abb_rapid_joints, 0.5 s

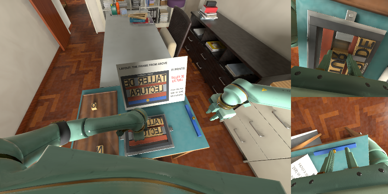R joints 88 58 -115 109 -125 74 -72, 400 -299 130, 0 0 -100, -96 -30 0, 30. L joints 30 24 -73 110 71 -116 -140, 279 70 37, 0 0 -100, 95 30 0, 41. Torso joints 409. Base. Camera 114 10 654, 56 8 -83, 13 -99 0
T_ROB_R: MoveAbsJ [87.9,57.6,-115.0,108.8,-124.7,73.9,-72.4], vmax, fine, tool0;
T_ROB_R: g_MoveTo 30.2;
T_ROB_L: MoveAbsJ [30.4,23.9,-72.6,109.9,71.1,-116.1,-139.7], vmax, fine, tool0;
T_ROB_L: g_MoveTo 41.0;
Set_torso [408.9];
Set_base [0.0,0.0,0.0];

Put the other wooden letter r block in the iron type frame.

T_ROB_L: MoveAbsJ [30.5,23.8,-72.6,109.9,71.1,-116.1,-139.7], vmax, fine, tool0;
T_ROB_L: g_MoveTo 56.0;
Set_base [0.1,0.1,0.0];
